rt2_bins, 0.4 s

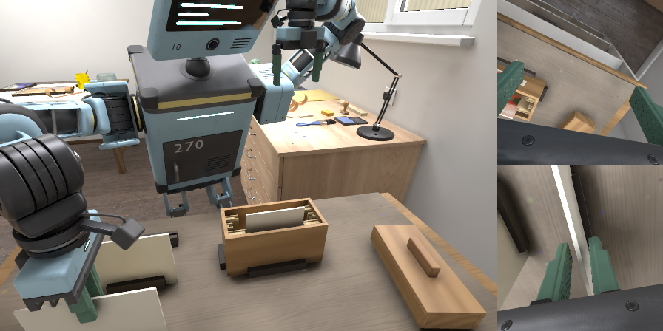R 588 -304 132, 0 0 -100, 97 -23 0, 19. L 298 213 348, 0 0 -100, 0 100 0, 110. Base. Camera 888 -198 473, -80 37 -48, 42 91 0

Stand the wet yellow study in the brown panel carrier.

0 128 128 128 128 129 128 255 128 128 128 128 128 128 0 128 128 128
